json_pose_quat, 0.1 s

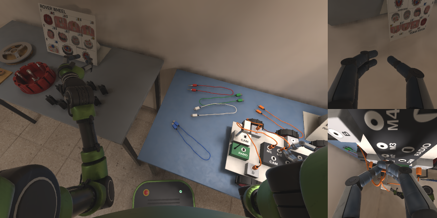R 276 -559 948, 51 59 -62, -85 47 -24, 0, tips 0 -9 144, 12 -3 143, -12 14 147. L 647 341 1155, 96 -3 -27, 14 90 40, 21, tips 0 20 145, 12 -18 146, -12 -19 147. Base. Head -1 60. Camera 99 -3 1647, 50 -1 -87, -3 -100 0
{"right": {"position": [0.276, -0.559, 0.948], "rotation": [0.417, -0.500, 0.750, 0.118], "gripper": 0.000, "thumb": [0.000, -0.009, 0.144], "index": [0.012, -0.003, 0.143], "middle": [-0.012, 0.014, 0.147]}, "left": {"position": [0.647, 0.341, 1.155], "rotation": [0.593, 0.183, 0.775, 0.120], "gripper": 0.021, "thumb": [0.000, 0.020, 0.145], "index": [0.012, -0.018, 0.146], "middle": [-0.012, -0.019, 0.147]}, "base": [0.000, 0.000, 0.000], "head": [-0.026, 1.047]}

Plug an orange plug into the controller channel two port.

{"right": {"position": [0.276, -0.559, 0.942], "rotation": [0.423, -0.499, 0.747, 0.118], "thumb": [0.000, -0.001, 0.140], "index": [0.012, -0.005, 0.142], "middle": [-0.012, 0.001, 0.142]}, "left": {"thumb": [0.000, 0.019, 0.146]}}
